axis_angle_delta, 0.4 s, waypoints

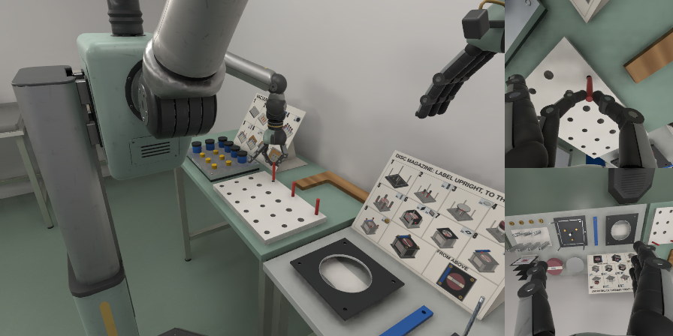R 403 -539 498, 0 0 -100, 0 100 0, 126, tips 0 -75 145, 23 74 147, 0 74 147, -23 74 147. L 572 202 86, 0 0 -100, 71 -71 0, 6, tips 0 14 144, 23 -95 136, 0 -10 146, -23 -95 136. Base. Camera -68 -729 622, 45 77 -45, 87 -50 1

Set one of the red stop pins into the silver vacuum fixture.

right position: 0.0 0.0 0.0; rotation: -0.56 -0.83 0.00 0.1
left position: -0.1 5.9 5.8; rotation: 0.05 0.04 1.00 8.0; gripper: 0.0; thumb: 0.0 -1.2 -0.5; index: 0.0 1.1 0.7; middle: 0.0 2.0 -1.1; ring: 0.0 1.1 0.7
base: 0.0 0.0 0.0
